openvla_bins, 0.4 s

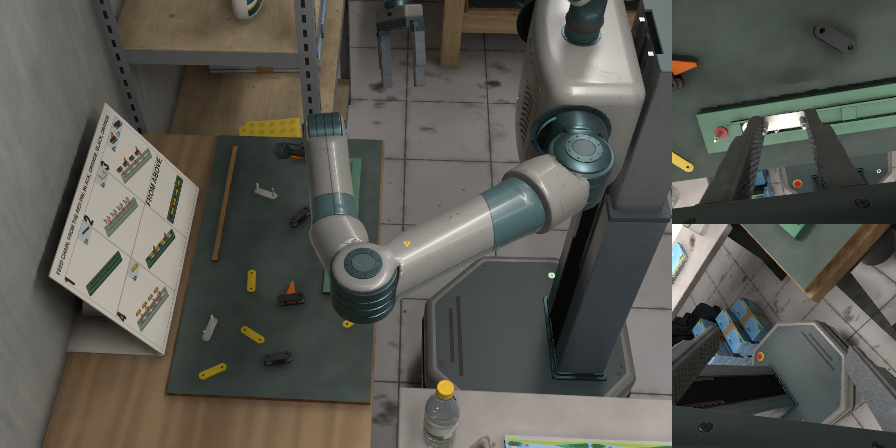R 152 -323 2004, 7 98 16, -46 -11 88, 128. L -14 -2 1771, 3 62 79, 8 -79 61, 43. Base. Camera 1496, -3 -61 -79

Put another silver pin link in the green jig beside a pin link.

128 128 128 128 128 128 255 141 121 163 128 128 127 69 128 128 128
